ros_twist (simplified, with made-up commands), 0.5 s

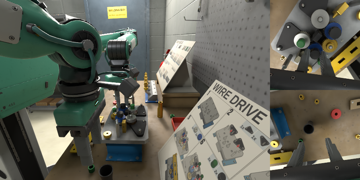R 534 -187 163, 0 0 -100, 21 -98 0, 48. L 496 89 131, 0 0 -100, -75 -66 0, 24. Base. Camera 693 -383 379, -27 90 -36, 96 27 -4

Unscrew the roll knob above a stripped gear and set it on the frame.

right_twist: {linear: {x: 0.000, y: 0.000, z: 0.000}, angular: {x: 0.00, y: 0.00, z: 0.00}}
right_gripper: {position: 0.048}
left_twist: {linear: {x: 0.000, y: 0.001, z: 0.000}, angular: {x: 0.00, y: 0.00, z: 1.08}}
left_gripper: {position: 0.000}
cmd_vel: {linear: {x: 0.000, y: 0.000}, angular: {z: 0.000}}
